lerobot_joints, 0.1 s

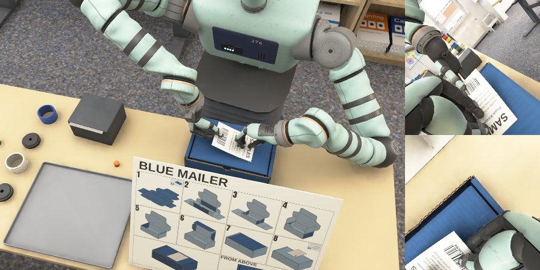R joints 144 56 -116 125 135 -42 169, 426 13 882, -9 86 -50, 5 -50 -87, 0, tips 13 34 104, 18 43 104, 4 43 105. L joints 50 50 -12 132 119 -93 13, 419 92 869, 3 -25 -97, -9 96 -26, 7, tips 13 -29 105, 18 -49 106, 3 -49 105. Torso joints 105. Base. Camera 953 142 1717, -52 -17 -84, -33 94 2
{"right_j1.pos": 144.0, "right_j2.pos": 55.9, "right_j3.pos": -115.6, "right_j4.pos": 124.7, "right_j5.pos": 135.1, "right_j6.pos": -41.6, "right_j7.pos": 169.0, "right_grip.pos": 0, "right_thumb_x.pos": 12.8, "right_thumb_y.pos": 34.5, "right_thumb_z.pos": 103.9, "right_index_x.pos": 18.1, "right_index_y.pos": 43.2, "right_index_z.pos": 104.5, "right_middle_x.pos": 4.1, "right_middle_y.pos": 43.3, "right_middle_z.pos": 104.9, "left_j1.pos": 50.5, "left_j2.pos": 50.0, "left_j3.pos": -11.7, "left_j4.pos": 132.3, "left_j5.pos": 118.6, "left_j6.pos": -92.9, "left_j7.pos": 13.4, "left_grip.pos": 9, "left_thumb_x.pos": 12.9, "left_thumb_y.pos": -29.4, "left_thumb_z.pos": 104.8, "left_index_x.pos": 17.8, "left_index_y.pos": -48.7, "left_index_z.pos": 105.6, "left_middle_x.pos": 3.5, "left_middle_y.pos": -49.2, "left_middle_z.pos": 105.2, "t1.pos": 104.5, "forward.pos": 0.0, "left.pos": 0.0, "turn_left.pos": 0.0}

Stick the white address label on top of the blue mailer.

{"right_j1.pos": 144.2, "right_j2.pos": 55.7, "right_j3.pos": -115.5, "right_j4.pos": 124.6, "right_j5.pos": 135.2, "right_j6.pos": -41.7, "right_j7.pos": 169.2, "right_grip.pos": 0, "right_thumb_x.pos": 12.8, "right_thumb_y.pos": 43.4, "right_thumb_z.pos": 100.7, "right_index_x.pos": 17.0, "right_index_y.pos": 37.3, "right_index_z.pos": 101.9, "right_middle_x.pos": 3.8, "right_middle_y.pos": 39.6, "right_middle_z.pos": 103.1, "left_j1.pos": 49.3, "left_j2.pos": 49.6, "left_j3.pos": -11.7, "left_j4.pos": 132.5, "left_j5.pos": 117.9, "left_j6.pos": -92.8, "left_j7.pos": 12.8, "left_grip.pos": 8, "left_thumb_x.pos": 13.1, "left_thumb_y.pos": -29.5, "left_thumb_z.pos": 104.8, "left_index_x.pos": 17.8, "left_index_y.pos": -48.6, "left_index_z.pos": 105.6, "left_middle_x.pos": 3.5, "left_middle_y.pos": -49.0, "left_middle_z.pos": 105.5, "t1.pos": 103.7, "forward.pos": 0.2, "left.pos": 0.1, "turn_left.pos": 0.0}
